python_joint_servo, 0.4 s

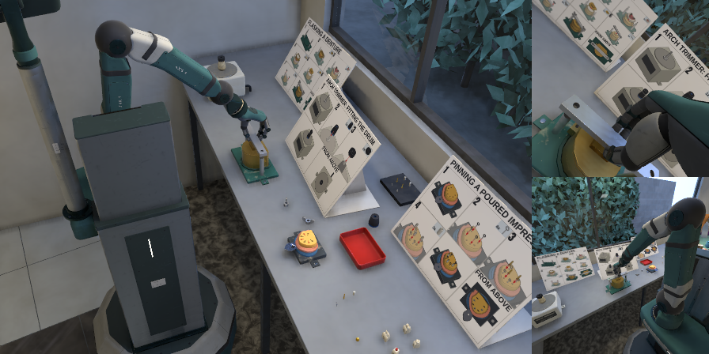R joints 89 -1 136 9 1, 84 -422 919, 1 1 -100, 1 -100 -1, 21, tips 15 28 124, 21 64 125, 4 64 126. Torso joints 527. Base. Camera -1224 29 1940, 71 -27 -66, -35 -94 0
arm.servo_j([1.551, -0.017, 2.368, 0.150, 0.014])
arm.gripper.move(0.021)
arm.move_thumb(0.015, 0.028, 0.124)
arm.move_index(0.021, 0.064, 0.125)
arm.move_middle(0.004, 0.064, 0.126)
torso.move(0.527)
base.move(0.000, 0.000, 0.000)

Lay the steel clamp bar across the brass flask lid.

arm.servo_j([1.549, -0.005, 2.378, 0.129, 0.015])
arm.gripper.move(0.006)
arm.move_thumb(0.016, 0.045, 0.119)
arm.move_index(0.021, 0.053, 0.122)
arm.move_middle(0.004, 0.058, 0.123)
